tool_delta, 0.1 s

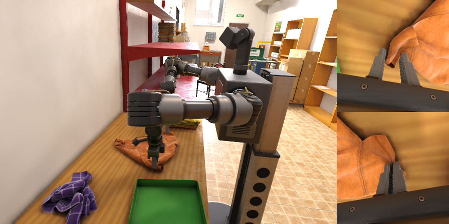R 17 588 1175, -2 99 -17, 12 17 98, 4. L -39 568 800, 2 99 15, 9 -16 98, 26. Base. Camera 1414, 2 36 93, 100 -4 0

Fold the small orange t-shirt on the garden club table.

R500500500500500500496 L507507471504500487500
